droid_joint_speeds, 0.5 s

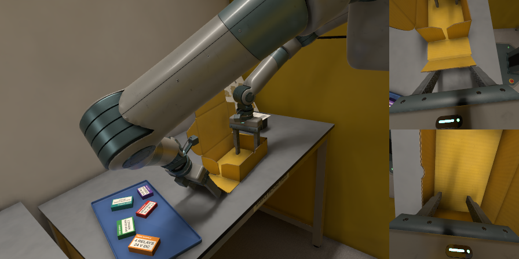R joints 70 15 -120 79 74 -53 -28, 562 -71 15, 0 0 -100, 98 21 0, 78. L joints 40 55 -84 95 84 -32 -48, 489 238 31, 13 -54 -83, -97 -24 0, 92. Torso joints 925. Base. Camera -135 725 584, 74 -56 -38, -64 -76 -12

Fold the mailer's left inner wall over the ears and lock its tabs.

[0.00, 0.00, 0.00, 0.00, 0.00, 0.00, 0.00, 0.39, 0.18, -0.17, -0.01, 0.21, -0.49, -0.49, 0.80, 0.28, 0.000, 0.000, 0.000, 0.000]
